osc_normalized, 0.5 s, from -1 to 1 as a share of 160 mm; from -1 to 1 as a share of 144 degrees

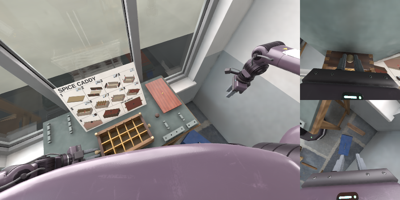R 442 -554 149, 0 0 -100, 85 -52 0, 36. L 236 266 51, 23 -67 -71, 94 33 -1, 23. Base. Camera 122 -11 711, 52 -8 -85, -15 -99 0

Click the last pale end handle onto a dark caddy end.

[0.000, 0.000, 0.000, 0.000, 0.000, 0.000, 0.34, 0.037, -0.085, 0.001, 0.001, 0.000, -0.001, 0.99, 0.000, 0.000, 0.000]
